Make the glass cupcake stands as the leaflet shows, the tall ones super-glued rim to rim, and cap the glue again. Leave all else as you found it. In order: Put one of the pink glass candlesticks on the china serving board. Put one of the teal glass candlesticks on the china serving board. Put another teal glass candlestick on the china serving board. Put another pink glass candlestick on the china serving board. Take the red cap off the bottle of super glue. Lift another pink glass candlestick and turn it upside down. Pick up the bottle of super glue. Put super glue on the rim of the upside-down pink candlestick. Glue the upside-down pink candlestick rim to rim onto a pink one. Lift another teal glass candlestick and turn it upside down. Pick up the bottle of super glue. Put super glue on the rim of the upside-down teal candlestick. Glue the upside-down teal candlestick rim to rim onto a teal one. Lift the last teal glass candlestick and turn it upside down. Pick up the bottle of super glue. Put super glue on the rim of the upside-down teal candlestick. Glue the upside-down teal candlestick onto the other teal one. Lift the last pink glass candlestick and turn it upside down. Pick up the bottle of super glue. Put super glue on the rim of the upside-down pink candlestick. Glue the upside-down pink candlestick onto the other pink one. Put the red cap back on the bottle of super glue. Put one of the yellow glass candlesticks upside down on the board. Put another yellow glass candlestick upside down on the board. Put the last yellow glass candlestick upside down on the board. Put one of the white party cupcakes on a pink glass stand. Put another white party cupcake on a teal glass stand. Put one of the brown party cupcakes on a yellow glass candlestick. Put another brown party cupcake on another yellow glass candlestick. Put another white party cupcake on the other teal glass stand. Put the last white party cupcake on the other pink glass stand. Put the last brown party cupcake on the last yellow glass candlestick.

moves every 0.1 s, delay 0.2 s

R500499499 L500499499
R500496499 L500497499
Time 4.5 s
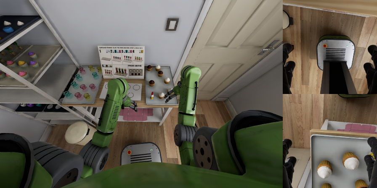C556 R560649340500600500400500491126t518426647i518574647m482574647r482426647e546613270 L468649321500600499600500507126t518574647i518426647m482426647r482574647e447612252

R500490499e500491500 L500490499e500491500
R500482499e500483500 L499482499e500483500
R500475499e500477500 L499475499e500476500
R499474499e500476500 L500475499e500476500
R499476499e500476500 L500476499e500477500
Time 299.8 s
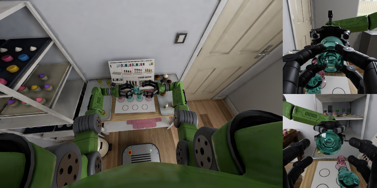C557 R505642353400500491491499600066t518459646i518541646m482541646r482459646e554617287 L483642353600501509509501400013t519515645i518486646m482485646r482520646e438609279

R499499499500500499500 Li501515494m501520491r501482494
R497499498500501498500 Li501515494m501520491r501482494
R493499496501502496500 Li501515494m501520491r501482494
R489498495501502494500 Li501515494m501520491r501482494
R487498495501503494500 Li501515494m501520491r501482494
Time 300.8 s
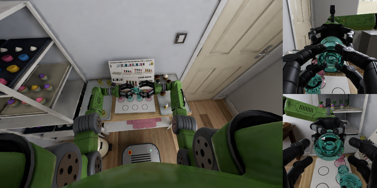C557 R497642352401511496496499600066t518459646i518541646m482541646r482459646e551618280 L484642353600501509509501400013t519515645i518486646m482485646r482520646e438609279

R493500498 Li502515494m502520491r502482494
R495499499 Li502515494m502520491r502482494
Li502515494m502520491r502482494
Li502515494m502520491r502482494
Li502515494m502520491r502482494
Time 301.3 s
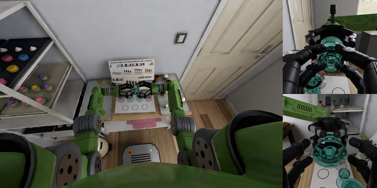C557 R493642351401512497496499600066t518459646i518541646m482541646r482459646e550618279 L484642353600501509509501400013t519515645i518486646m482485646r482520646e438609279

Li502515494m502520491r502482494
Rt500503500i500497500m500497500r500503500 Li502515494m502520491r502482494
Rt500505500i500495500m500495500r500505500 Li502515494m502520491r502482494
Ri500495500m500495500r500505500 Li502515494m502520491r502482494
Rt500505500i500495500m500495500r500505500 Li502515494m502520491r502482494
Rt500505500i500495500m500495500r500505500 Li502515494m502520491r502482494
Rt500505500i500495500m500495500r500505500 Li502515494m502520491r502482494
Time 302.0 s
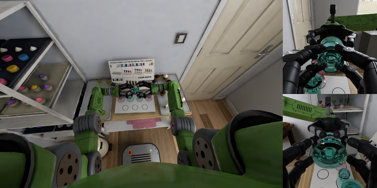C557 R493642351401511497497499600057t518463646i518537646m482537646r482463647e550618279 L484642353600501509509501400013t519515645i518486646m482485646r482520646e438609279

Rt500505500i500495500m500495500r500505500 Li502515494m502520490r502482493
Rt500504500i500495500m500495500r500505500 Lt498490496i502515494m502520490r502482493
Rt500504500i500495500m500495500r500505500 Li502515494m502520490r502482493
Rt500504500i500495500m500495500r500505500 Li502515494m502520491r502482494
Rt500504500i500495500m500495500r500505500 Li502515494m502520491r502482494
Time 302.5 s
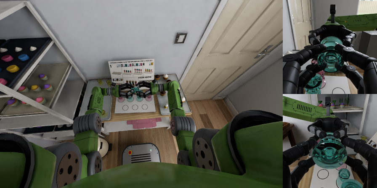C557 R493642351401511497497499600042t518471646i518529647m482529647r482471647e550618279 L484642353600501509509501400013t519515646i518486646m482484646r482520646e438609279

Rt500504500i500495500m500495500r500505500 Li502515494m502520491r502482494
Rt500504500i500495500m500495500r500505500 Li502515494m502520490r502482493
Rt500499500i500495500m500495500r500505500 Li502515494m502521490r502482493
Rt500502499i500497499m500497499r500503499 Li502515494m502521490r502482493
Rt500507498i500490497m500490497r500510497 Li502515494m502521490r502482493
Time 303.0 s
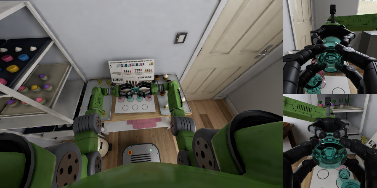C557 R493642351401511497497499600031t518476646i518523646m482522646r482477646e550618279 L484642353600501509509501400013t519515646i518486646m482484646r482520646e438609279

Rt500513496i500483494m500484494r500517494 Li502514494m502521490r502482493
Rt500510498i500487496m500487496r500514496 Li502514494m502521490r502482493
Ri500487496r500512496 Li502514494m502521490r502482493
Li502514494m502521490r502482493
Li502514494m502521490r502482493
Li502514494m502521490r502482493
Li502514494m502521490r502482493
Li502514495m502521490r502482494
Li502514495m502521490r502482494
Lt499492497i502511496m502516493r502486495
Lt500497499i501504499m501506498r501495499
Lt500501500i500499500m500499500r500501500
Lt500501500m500499500r500502500
Lt500502500i500498500m500498500r500502500
Lt500502500i500497500m500498500r500502500
Lt500507500i500491500m500493499r500506500
Lt500512500i500486500m500487499r500513500
Lt500516501i500482501m500480499r500517500
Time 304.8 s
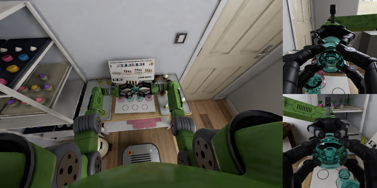C557 R493642351401511497497499600029t519477646i518522646m482522646r482479646e550618279 L484642353600501509509501400019t519518646i518484646m482481647r482523646e438609279

Lm500485500r500512500
Lm500493500r500505500
Lt500503500m500500501r500499500
hold
Li500499500
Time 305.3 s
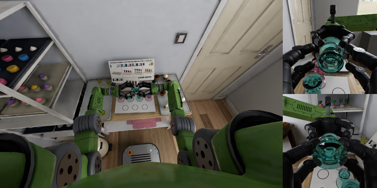C557 R493642351401512497497499600029t519477646i518522646m482522646r482479646e550618279 L484642353600501509509501400055t519535647i518465647m482463646r482537646e438609279

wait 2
R501499499 L499499499t500498500i500502500m500503500r500498500
R502499499t500509497r500510498 L497499498t500494499i500508499m500508499r500492499e499504500
R504499499 L493499498t500498500i500502500m500502500r500498500
R506499499 L490499498
R509498499 L486498498i500497500m500497500
R510499499501500499500 L485500496i500498500
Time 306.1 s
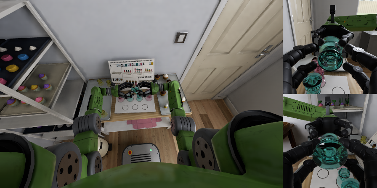C557 R494641352401512497497499600029t519477646i518522646m482522646r482479646e550618279 L482641353600501509509501400048t519533646i518469646m482469647r482532646e437610278

R508499501501500497500 L487503497500500501500
R505498502500500495500 L491508497500500502500
R502496503500500491500 L496515497500500503500
R499495504501499487500 L501521496500500505500
R496494506501499484500 L508526494499500506500
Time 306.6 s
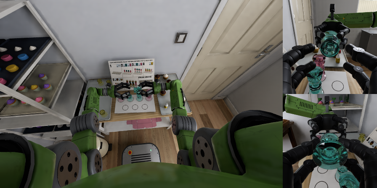C557 R498641353402519497497499600029t519477646i518522646m482522646r482479646e551617280 L475645352600503509509501400052t519534647i518466646m482466647r482534646e435610279

R494494507501499482500 L515527493499500506500
R492494507502499481500t500510496i500485495m500486496r500512496 L523527491500499506500
R492493506502499480500t499512496i500483494m500484495r500514495 L530525490500499506500
R493492506501500480500t499513495i500482493m500482494r500516494 L535523489500499506500
R493492507501500481500 L538522488500499505500
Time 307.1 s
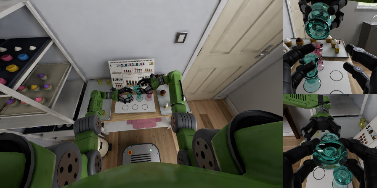C557 R495640356412547496494498600028t519477646i518521646m482522646r482479646e548611283 L483658349599513509509501400052t519534647i518466646m482466647r482534646e439615276

R492493507501499481500 L539522487499498504500
R492493507502499481500 L538521488499498504500
R492493507502499481500 L538520489500498504500
R491495506501499481500 L537518489500498504500
R491494506501499481500 L536516490500498503500
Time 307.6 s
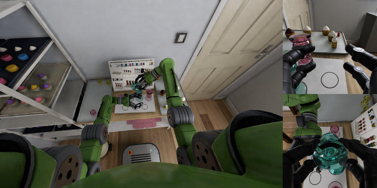C557 R491638361433574496492499600027t518478646i518521646m482522646r482480646e542604289 L503671344597521511511501401052t519534647i518466646m482466647r482534646e447620268

R492494506502500481500 L535514493500497502500
R493494505502500483500 L534513496500496501500
R494495504501499486500 L533511498500496500500
R496496503501499490500 L532510500500496500500
R497498502501500493500 L532510500500496500500
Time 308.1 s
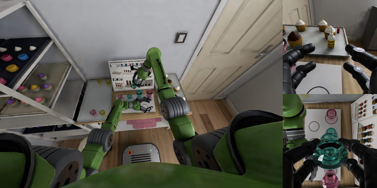C557 R488636364461592497491500600027t518478646i518521645m482522646r482480646e533596295 L521679340596525515515501401052t519534647i518466646m482466647r482534646e453623265

L531511500500496500500
L530511500500497500500
L526510500500497500500
L521509501
L514507501
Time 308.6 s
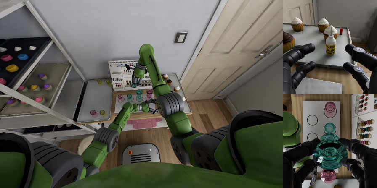C557 R487636365469595497490500600027t518478646i518521645m482522646r482480646e531594296 L538685341595525520521501402052t519534647i518466646m482466647r482534646e458626267

L510506501
L506504500
L503502500
hold
hold
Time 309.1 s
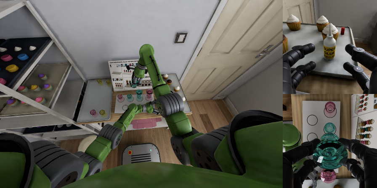C557 R487636365469595497490500600027t518478646i518521645m482522646r482480646e531594296 L544689342594525522522501402052t519534647i518466646m482466647r482534646e461627270

hold
hold
L502500500
L503500500
L506501500
L508502500
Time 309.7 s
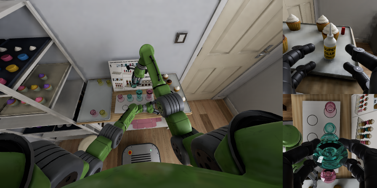C557 R487636365469595497490500600027t518478646i518521645m482522646r482480646e531594296 L544689342594525522522501403052t519534647i518466646m482466647r482534646e462627270

L511503501
L513503501
L514503502
L513503503
L511503502
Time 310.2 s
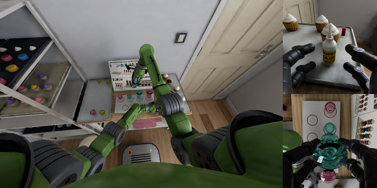C557 R487636365469595497490500600027t518478646i518521645m482522646r482480646e531594296 L550691343594525522522501402052t519534647i518466646m482466647r482534646e465627274

L508502501e505503503
L506501500
R500498498 L504500500
hold
L500500499
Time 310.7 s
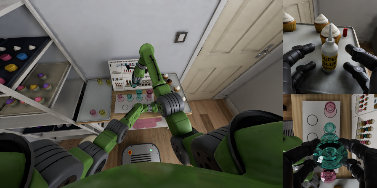C557 R487635365469595497490500600027t518478646i518521645m482522646r482480646e531594296 L555692344594525522522501402052t519534647i518466646m482466647r482534646e468627276

hold
Ri500483494r500515495
hold
hold
L499499499
hold
L499499499
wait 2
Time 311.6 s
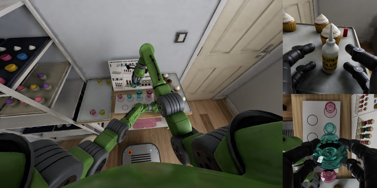C557 R487635365469595497490500600027t518478646i518521646m482522646r482480646e531594296 L554692344594525522522501402052t519534647i518466646m482466647r482534646e468627276

Lt500497500i500503500m500503500r500498500
Lt500495500i500505500m500505500r500495500
Lt500495500
Lt500495500i500505500m500505500r500495500
Lt500494500i500505500m500505500r500495500
Lt500494500i500505500m500505500r500495500
Lt500494500i500505500m500505500r500495500
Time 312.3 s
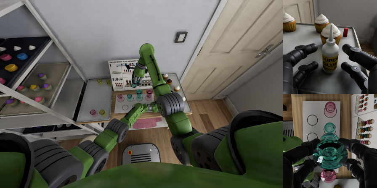C557 R487635365469595497490500600027t518478646i518521646m482522646r482480646e531594296 L554692344594525522522501402038t519527647i518472647m482472647r482528646e468627276

Lt500494500i500505500m500505500r500496500
Lt500494500i500505500m500505500r500496500
Lt500494500i500505500m500505500r500496500
Lt500497500i500505500m500505500r500496500
Lt499500499i500500499m500505500r500496500
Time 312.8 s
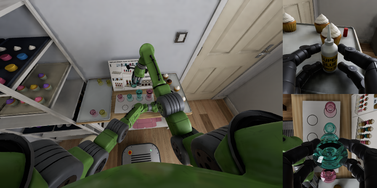C557 R487635365469595497490500600027t518478646i518521646m482522646r482480646e531594296 L555692344594525522522501402024t519518647i518478647m482479647r482522646e468627276

Lt499497499i500502499m500501499r500500501
Lt500493498i500506498m500505498r500495499
Li500507498m500506498r500494498
hold
Li500508498
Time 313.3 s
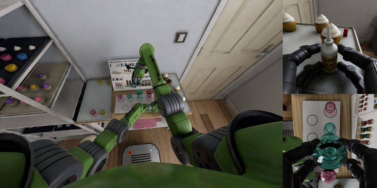C557 R487635365469595497490500600027t518478646i518521646m482522646r482480646e531594296 L555692344594525522522501402022t519517647i518479646m482480647r482520647e468627276

Li500507498
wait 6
L499497498
L499494498
L500491499
L500488499
L498485499502500500500
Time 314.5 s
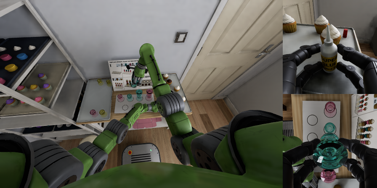C557 R487635365469595497490500600027t518478646i518521645m482522646r482480646e531594296 L554690344594525522522501403022t519517647i518479646m482480647r482520647e467627275

L497484499504501501500
L496485498507503502500
L495485498510504502500
Rt500513495m500481493r500514496 L494486498513504503500
L494486499515505503500
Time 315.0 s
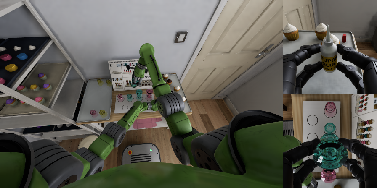C557 R487635365469595497490500600027t518478646i518521645m482522646r482480646e531594296 L553683344594526521519511402022t519517647i518479646m482480647r482520647e464626271

L493486499516505503500
L493486498516506504500
L492487498516506504500
L491487498516505504500
L488488499516505503500
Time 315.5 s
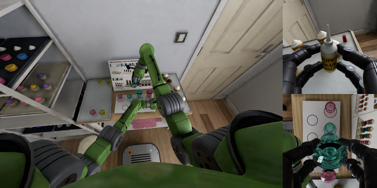C557 R487635365469595497490500600027t519478646i518521645m482522646r482480646e531594296 L549676343595526519508539408022t519517647i518479646m482480647r482520647e461626267

L485489499515506503500
L481491499515506502500
L478493499516506502500
L477495499516506502500
L478494499516507503500
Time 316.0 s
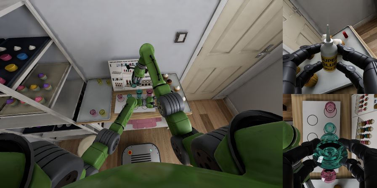C557 R487635365469595497490500600027t519478646i518521645m482522646r482480646e531594296 L541670343595526518497564423022t519517647i518479646m482480647r482520647e457627263

L478494499516507503500
L478493499516506502500
L478494499515506502500
L478494499515506503500
L477494500515506503500
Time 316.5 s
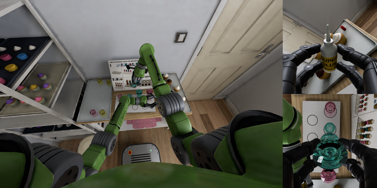C557 R487635365469595497490500600027t519478646i518521645m482522646r482480646e531594296 L529667343596526514486583445022t519517647i518479646m482480647r482520647e453628262

L477494500516506502500
L478493499516507502500
L478493499515506503500
L477493500516506503500
L476493500516505503500
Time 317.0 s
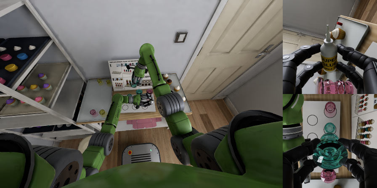C557 R487635365469595497490500600027t519478646i518521645m482522646r482480646e531594296 L517664343596527511477593473022t519517647i518479646m482480647r482520647e450628261

L474493502516504503500
L472495504516503503500
L471496507516502503500
L470497509516501503500
L470497510517500504500
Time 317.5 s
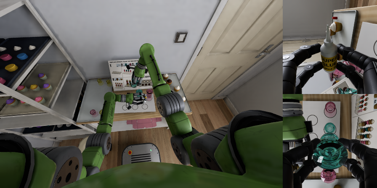C557 R487635365469595497490500600027t519478646i518521645m482522646r482480646e531594296 L502662345595528513471596503022t519517647i518479646m482480647r482520647e447629261

L470498509517500504500e493497504
L470498508516500504500
L470497508516500503500
L470497508517500503500
L471497508517500504500
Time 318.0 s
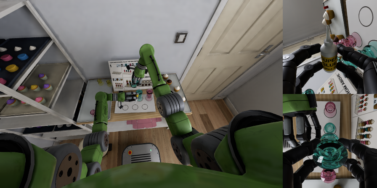C557 R487636365469595497490500600027t519478646i518521645m482522646r482480646e531594296 L486662350593529522465588531022t519517647i518479646m482480647r482520647e443629263

L473497509516499504500
L475497509515498505500
L481498510515496506500
L487500511514495506500
L494502511513493506500
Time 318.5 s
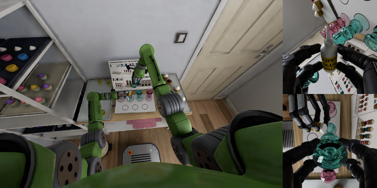C557 R487636365469595497490500600027t519478646i518521645m482522646r482480646e531594296 L472661356590528533457572554022t519517647i518479646m482480647r482520647e440630264

L499503512513491507500
L501505513512490508500
L501504514512490508500
L501504513512490508500
L502504513512490507500
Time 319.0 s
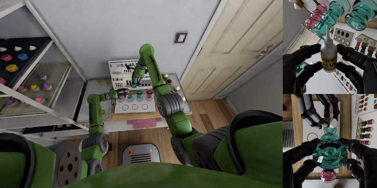C557 R487636365469595497490500600027t519478646i518521645m482522646r482480646e531594296 L470663364580530552441552561022t519517647i518479646m482480647r482520647e442633259

L501505511511491506500
L501505509509493505500
L501505506506495504500
L501505504503496502500
L502504501
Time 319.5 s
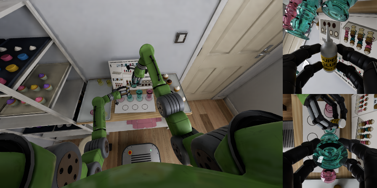C557 R487636365469595497490500600027t519478646i518521645m482522646r482480646e531594296 L470666370569527567428535560022t519517647i518479646m482480647r482520647e445635255

L502502500
hold
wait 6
L501500499
L501501498
L500502498501500500500
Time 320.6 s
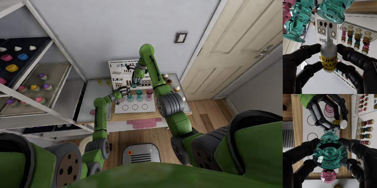C557 R487636365469595497490500600027t519478646i518521645m482522646r482480646e531594296 L470668371568527568427534559022t519517647i518479646m482480647r482520647e445636255

Ri501484495m501481493r501514496 L499503498
L499504499
L500504499t500496499i500506499m499507498r500494498
L500503499
L500502499
